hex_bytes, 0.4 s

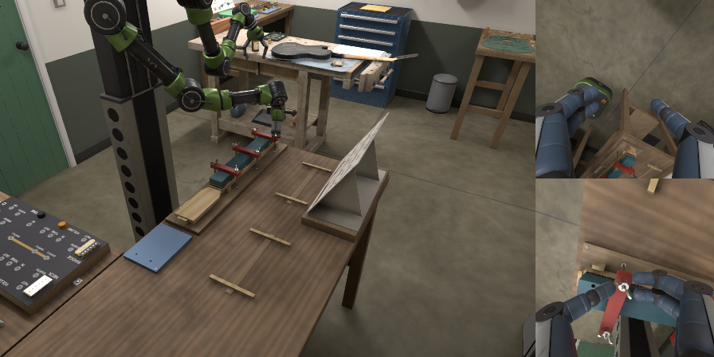R 55 816 1513, 0 100 -1, -9 -1 -100, 20, tips 0 -19 130, 12 18 130, -12 18 130. L -55 640 2073, 0 100 0, 100 0 2, 71, tips 0 45 145, 12 -43 146, -12 -44 146. Base. Camera 1787, 1 57 82, 100 -2 0

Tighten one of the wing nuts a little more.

8067FE83F800800800D848008008008008008008008008008008008008008008006F0800800800800800800800800800800800800
